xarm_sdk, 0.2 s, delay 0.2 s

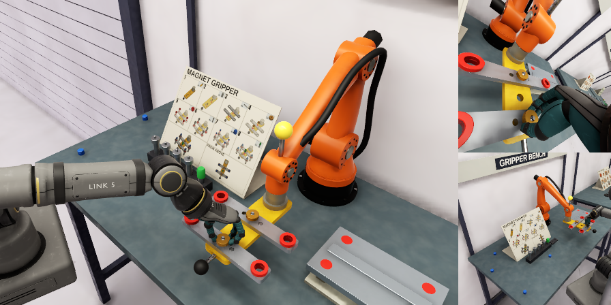R 478 -298 167, 0 0 -100, 88 -48 0, 21, tips 13 21 104, 18 54 106, 3 55 105. Base. Camera 214 -746 782, 42 69 -60, 86 -51 1
arm.set_servo_cartesian([477.6, -297.5, 166.7, -179.8, 0.0, 61.2])
arm.set_gripper_position(216)
arm.move_thumb(12.9, 21.2, 104.4)
arm.move_index(17.7, 53.7, 105.5)
arm.move_middle(2.9, 54.9, 105.1)
base.move(0.0, 0.0, 0.0)

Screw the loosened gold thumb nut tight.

arm.set_servo_cartesian([476.7, -299.6, 166.4, -179.9, 0.1, 43.0])
arm.set_gripper_position(61)
arm.move_thumb(15.0, 43.8, 96.8)
arm.move_index(16.7, 36.9, 99.4)
arm.move_middle(4.1, 45.9, 102.1)
base.move(-0.1, -0.1, 0.0)
